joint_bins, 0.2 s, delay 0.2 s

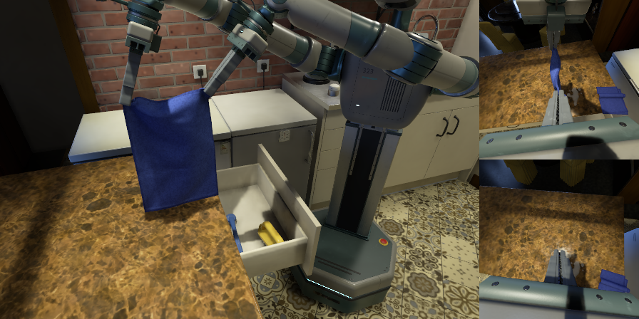R joints 123 34 -117 41 101 -85 -132, 813 -508 613, 37 -18 -91, -68 -72 -13, 3. L joints 108 -22 -68 50 -107 75 -151, 672 -368 613, 47 -48 -74, -71 -70 0, 2. Torso joints 710. Camera 1246 28 859, -73 -40 -55, -47 88 -1

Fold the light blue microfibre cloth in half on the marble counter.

121 127 124 131 134 141 133 0 119 133 122 134 125 127 128 0 128
